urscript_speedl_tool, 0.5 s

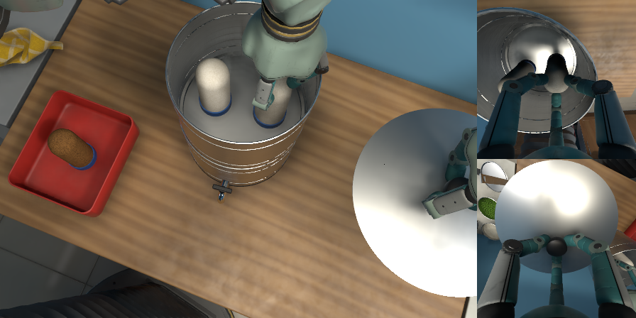R 237 433 77, 0 100 0, -84 0 54, 22, tips 0 -20 146, 17 12 146, -14 9 146. L 55 521 244, 0 100 0, 100 0 6, 30, tips 0 22 146, 21 -11 147, -20 -12 147. Camera 797, 1 97 25, 100 -1 0

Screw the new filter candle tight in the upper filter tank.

speedl(in_tool([0.000, 0.000, 0.000, 0.00, 0.00, 0.00]), a=5) # right
rq_move(242) # right
set_thumb([0.000, 0.000, 0.000]) # right
set_index([0.000, -0.002, 0.000]) # right
set_middle([0.000, 0.000, 0.000]) # right
speedl(in_tool([0.000, 0.000, 0.000, 0.00, 0.00, 1.15]), a=5) # left
rq_move(227) # left
set_thumb([0.000, 0.000, 0.000]) # left
set_index([-0.002, 0.000, -0.001]) # left
set_middle([0.000, 0.000, 0.000]) # left
